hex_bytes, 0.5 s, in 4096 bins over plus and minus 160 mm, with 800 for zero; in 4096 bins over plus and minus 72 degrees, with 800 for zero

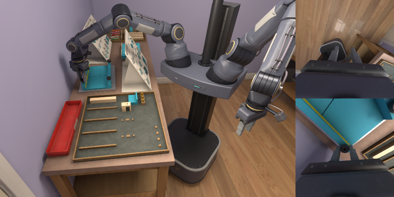R -405 635 996, 0 100 0, 87 0 -49, 28. L 389 572 518, 0 100 0, -90 0 -44, 39. Base. Camera 713, 0 62 78, 100 0 0

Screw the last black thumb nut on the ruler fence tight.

7FC8008047FE80184E9B1800800800800800800A4A800800800
